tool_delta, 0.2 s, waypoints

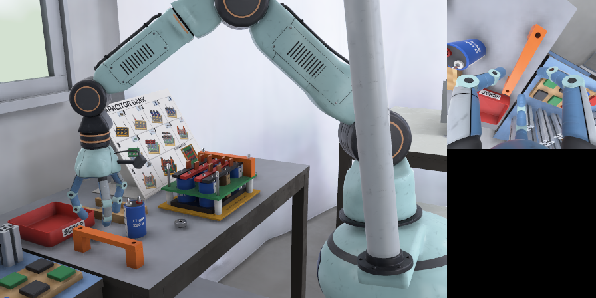R -269 386 922, -1 100 0, -55 0 -83, 61, tips 0 -39 147, 33 19 146, -33 19 147. Base. Camera 493, -1 26 97, 100 2 0

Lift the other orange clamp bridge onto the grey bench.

R500460463500501529501t500500500i500500500m500501500 B500500500
